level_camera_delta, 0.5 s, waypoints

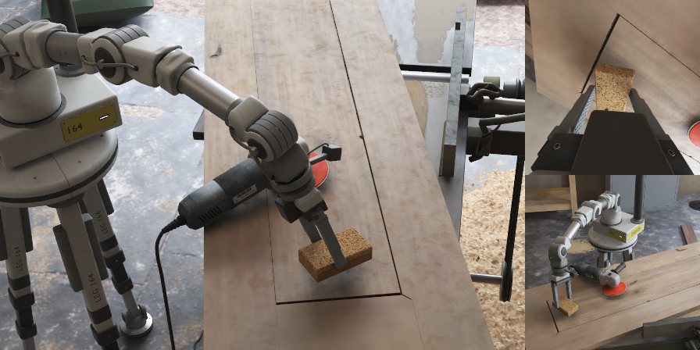R 42 1007 1076, 33 94 -7, -45 23 86, 64. Camera 1092, -4 61 79, 100 7 0

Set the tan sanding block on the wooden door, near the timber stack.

R497526492500500500490
